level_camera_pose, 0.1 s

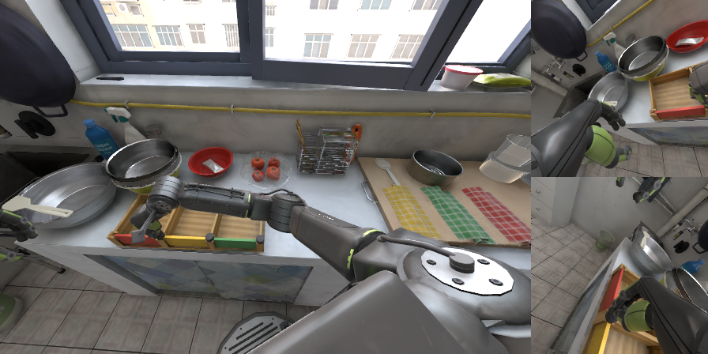R -341 517 270, -2 100 0, -99 -2 14, 0, tips 16 48 122, 26 47 124, 6 48 124, -10 43 56, -22 42 51. L -522 370 164, 0 100 0, 45 0 -89, 34, tips 15 -22 125, 24 -71 126, 6 -71 126, -10 -40 66, -21 -39 60. Base. Head -25 45. Camera 613, 0 71 71, 100 0 0
R415629318498600500401498514000t500500500i500500500m500500500r500500500l500500500 L370593291500600500545500411034t500500500i500500500m500500500r500500500l500500500 B500500500 E500500

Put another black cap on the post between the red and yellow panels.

R415631318499600500401499514000t504527484i493488494m498486492l501500499
